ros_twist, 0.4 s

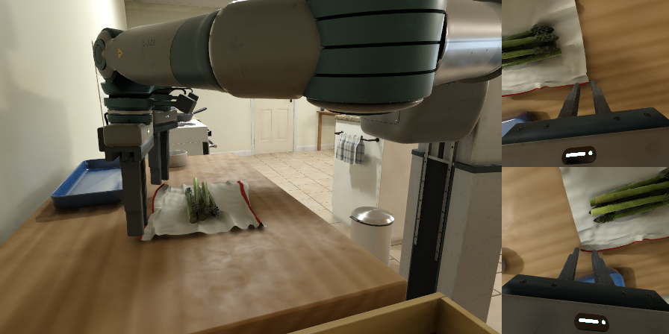R 691 11 34, 5 0 -100, 26 97 1, 32. L 680 272 29, 4 1 -100, -7 100 1, 28. Base. Camera 539 742 235, -10 -96 -24, -99 11 -2

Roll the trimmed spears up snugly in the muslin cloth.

right_twist: {linear: {x: 0.000, y: 0.000, z: 0.000}, angular: {x: 0.00, y: 0.00, z: 0.00}}
right_gripper: {position: 0.032}
left_twist: {linear: {x: -0.001, y: -0.001, z: -0.001}, angular: {x: 0.00, y: -0.01, z: 0.01}}
left_gripper: {position: 0.029}
cmd_vel: {linear: {x: 0.000, y: 0.000}, angular: {z: 0.000}}
